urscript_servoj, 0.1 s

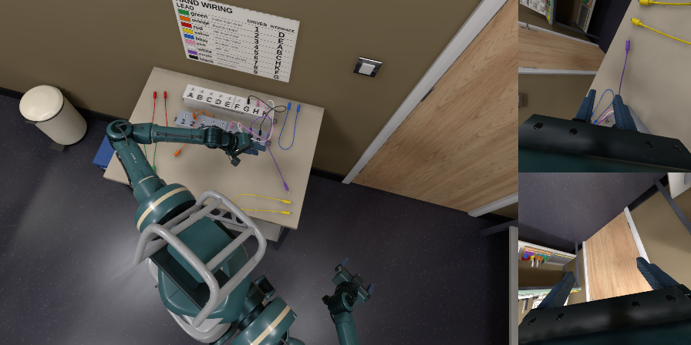R joints 80 89 -110 136 -159 49 -103, 410 -329 99, 71 0 -71, 0 100 0, 110. L joints 34 81 -46 128 67 -36 102, 453 239 164, 62 -47 -63, -50 38 -77, 32. Torso joints 390. Base. Camera 63 -134 1344, 26 24 -93, 74 -68 3
servoj([1.3969, 1.5448, -1.9122, 2.3803, -2.7832, 0.8615, -1.8032]) # right
rq_move(0) # right
servoj([0.5970, 1.4066, -0.7959, 2.2358, 1.1770, -0.6296, 1.7871]) # left
rq_move(181) # left
set_torso([0.390])
set_base([0.000, 0.000, 0.0000])

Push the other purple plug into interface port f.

servoj([0.5953, 1.4059, -0.7958, 2.2329, 1.1835, -0.6257, 1.7841]) # left
set_base([0.000, 0.000, 0.0003])
